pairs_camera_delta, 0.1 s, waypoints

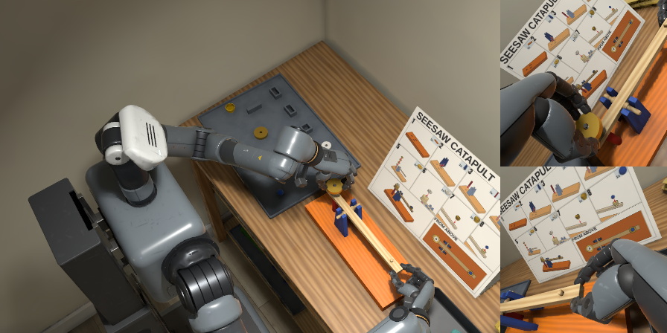R 372 262 1525, -43 -44 79, 90 -27 34, 7, tips 17 29 123, 25 59 125, 6 45 63, -14 43 56. L 223 47 1619, 9 54 84, -99 14 1, 36, tips 16 -19 124, 26 -71 125, 6 -72 125, -14 -43 56. Camera 1562, -11 -55 -83

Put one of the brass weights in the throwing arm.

R: position x=+0 y=+0 z=+0 rotation rx=+0.1 ry=+0.2 rz=-0.4 grip=-7 thumb thumb_x=+4 thumb_y=+16 thumb_z=-4 index index_x=-1 index_y=-15 index_z=-5 middle middle_x=+0 middle_y=-1 middle_z=+0 ring ring_x=+0 ring_y=+0 ring_z=+0 | L: position x=+2 y=+7 z=+11 rotation rx=-0.1 ry=+0.2 rz=-0.1 grip=-14 thumb thumb_x=+3 thumb_y=-16 thumb_z=-3 index index_x=-1 index_y=+8 index_z=-2 middle middle_x=+0 middle_y=+8 middle_z=-3 ring ring_x=+0 ring_y=+0 ring_z=+0
